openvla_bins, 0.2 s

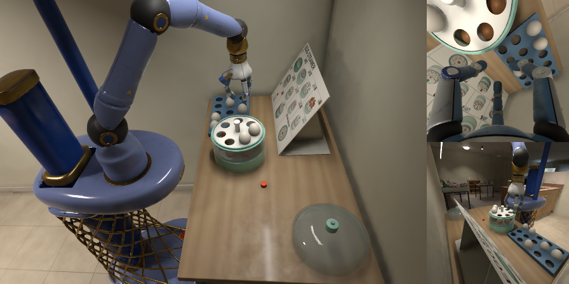R 109 -179 1044, 13 73 67, -28 -61 74, 45, tips 0 -31 146, 27 15 147, -27 15 147. Base. Camera 780, -13 -73 -67

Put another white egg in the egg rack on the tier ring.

121 112 156 130 141 140 82 128 128 128 128 128 128 128 128 128 128 128 128
